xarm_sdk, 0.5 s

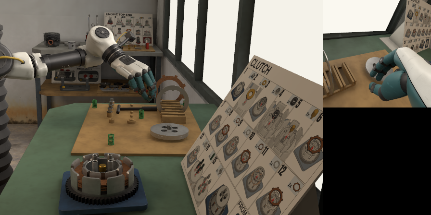R 449 -492 898, 33 -20 -92, 10 -96 24, 9, tips 15 35 124, 23 59 126, 6 59 125, -10 40 66, -21 39 60. Base. Camera -173 -1388 1175, 58 77 -28, 81 -59 4
arm.set_servo_cartesian([449.4, -492.0, 897.6, 165.2, -17.1, 10.6])
arm.set_gripper_position(81)
arm.move_thumb(14.8, 34.7, 124.3)
arm.move_index(23.5, 58.9, 125.8)
arm.move_middle(6.1, 58.8, 125.4)
arm.move_ring(-9.8, 40.4, 66.0)
arm.move_little(-21.5, 38.7, 59.7)
base.move(0.0, 0.0, 0.0)

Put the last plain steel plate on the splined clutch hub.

arm.set_servo_cartesian([467.6, -454.5, 906.1, 166.9, -42.2, -10.8])
arm.move_thumb(15.1, 34.3, 124.4)
arm.move_middle(6.1, 58.6, 125.3)
arm.move_ring(-9.9, 40.6, 65.4)
arm.move_little(-21.2, 38.6, 59.8)
base.move(0.0, 0.1, 0.0)
